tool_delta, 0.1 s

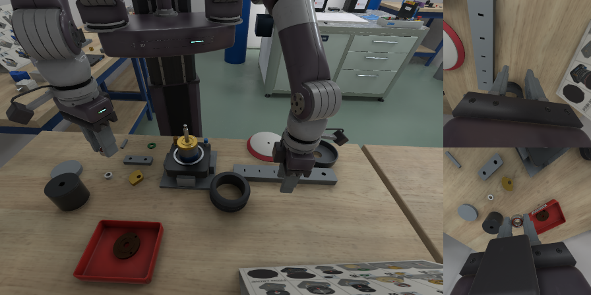R -254 312 332, 0 100 -1, 89 0 -45, 27. L 165 403 314, 0 100 0, -6 0 -100, 36. Base. Camera 499, 1 68 73, 100 -2 0

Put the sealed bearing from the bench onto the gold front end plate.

R538524485500501498473 L500500500500500500500 B500500500
